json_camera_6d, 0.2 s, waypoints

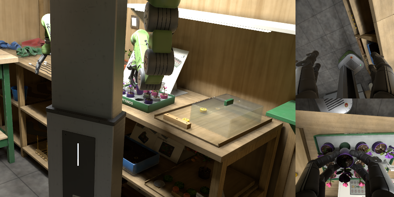R -39 -67 1752, 0 91 41, -77 -26 59, 23, tips 19 -19 145, 18 20 145, -18 18 145, -18 -17 145. L -516 -148 1783, -7 94 33, 93 -5 36, 126, tips 18 74 147, 18 -74 147, -18 -74 147, -18 74 147. Base. Camera 1473, 8 -94 -33
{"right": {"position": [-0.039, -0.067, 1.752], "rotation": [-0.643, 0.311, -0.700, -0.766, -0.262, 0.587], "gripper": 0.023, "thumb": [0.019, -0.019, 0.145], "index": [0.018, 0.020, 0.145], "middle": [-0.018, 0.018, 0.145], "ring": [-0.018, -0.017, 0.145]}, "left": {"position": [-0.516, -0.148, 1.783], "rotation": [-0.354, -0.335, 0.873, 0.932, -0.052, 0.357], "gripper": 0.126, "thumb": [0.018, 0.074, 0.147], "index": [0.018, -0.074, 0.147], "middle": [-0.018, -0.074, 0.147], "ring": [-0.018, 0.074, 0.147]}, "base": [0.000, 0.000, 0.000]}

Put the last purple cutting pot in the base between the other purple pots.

{"right": {"position": [-0.043, -0.047, 1.759], "rotation": [-0.642, 0.310, -0.701, -0.767, -0.267, 0.584], "gripper": 0.008, "thumb": [0.018, -0.011, 0.142], "index": [0.019, 0.007, 0.140], "middle": [-0.017, 0.009, 0.142], "ring": [-0.017, -0.008, 0.142]}, "left": {"position": [-0.516, -0.148, 1.783], "rotation": [-0.354, -0.335, 0.873, 0.932, -0.051, 0.358], "gripper": 0.126, "thumb": [0.018, 0.074, 0.147], "index": [0.018, -0.074, 0.147], "middle": [-0.018, -0.074, 0.147], "ring": [-0.018, 0.074, 0.147]}, "base": [0.000, 0.000, 0.000]}
